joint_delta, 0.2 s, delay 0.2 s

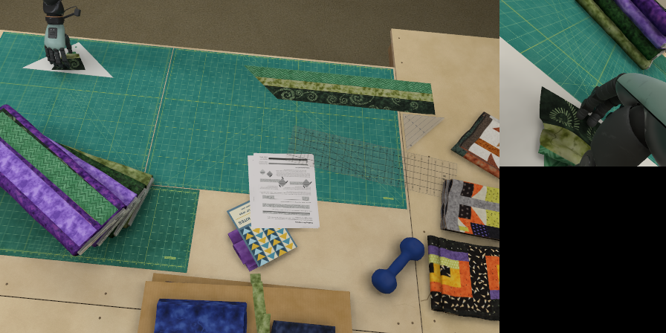R joints 60 29 43 -48 -43 -22, 408 -373 18, 1 0 -100, 100 7 1, 58, tips 15 10 125, 24 83 126, 5 84 126, -14 84 122, -36 84 110. Torso joints 515. Base. Camera 1489 395 1296, -47 0 -88, -9 100 4

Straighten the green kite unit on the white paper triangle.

R500502487507507489499t499501500i500500500m500500500r500500500l500500500 B500500500
